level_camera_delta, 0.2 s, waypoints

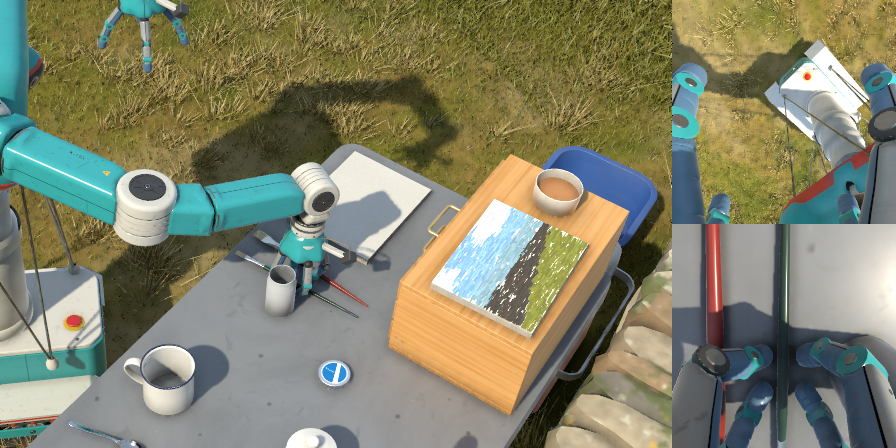R 79 1507 1333, -5 99 -9, -96 -7 -26, 28, tips 0 -20 123, 21 0 123, 0 21 123, -21 0 123. L -228 1242 1651, 0 100 0, 21 0 -98, 126, tips 0 73 123, 73 0 123, 0 -73 123, -73 0 123. Camera 1521, 7 71 70, 100 -10 0

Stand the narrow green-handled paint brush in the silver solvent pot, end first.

R500500500500500500491t500505500i495500500m500495500r505500500 L500500500500500500500
